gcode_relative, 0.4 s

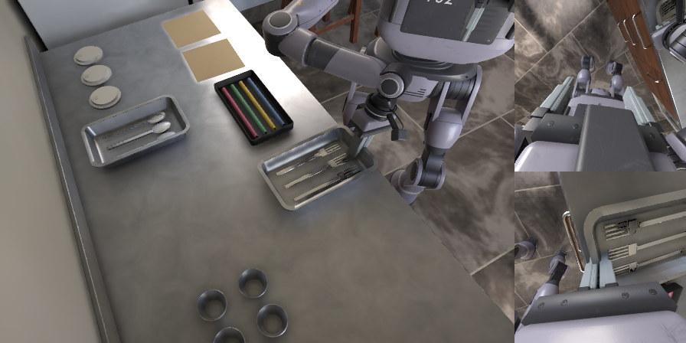R 448 -151 21, 20 -18 -96, 69 -67 26, 7. L 305 53 289, 0 0 -100, 0 -100 0, 94. Camera 1050 -196 764, -52 -20 -83, -30 95 -4

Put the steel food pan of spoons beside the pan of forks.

T1 G91 G1 X-0.4 Y0.3 Z1.0 A0.0 B0.0 C0.0 S32.2
